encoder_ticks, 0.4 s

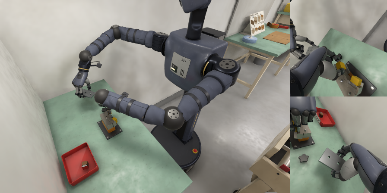R joints 99 63 -107 93 96 -44 -5, 592 -313 143, 0 0 -100, 84 54 0, 46, tips 16 16 124, 24 77 125, 6 77 125, -10 43 56, -22 42 51. L joints 75 4 -76 66 99 -70 -55, 529 -121 113, 5 -2 -100, 33 94 0, 8, tips 17 -32 124, 17 -65 125, 7 -45 62, -10 -43 56, -22 -42 51. Torso joints 725. Base. Camera 688 466 737, -43 -60 -68, -81 59 -1
3175,2770,832,3110,3144,1546,1993,46,16,16,124,24,77,125,6,77,125,-10,43,56,-22,42,51,2904,2098,1184,2800,3171,1252,1422,8,17,-32,124,17,-65,125,7,-45,62,-10,-43,56,-22,-42,51,725,0,0,2048

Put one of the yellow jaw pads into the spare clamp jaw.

3175,2771,832,3111,3144,1545,1994,32,16,40,119,23,65,123,6,66,122,-10,42,56,-21,41,52,2904,2100,1185,2799,3171,1251,1419,0,19,-58,114,20,-38,114,7,-45,63,-10,-43,56,-22,-42,51,725,0,0,2048
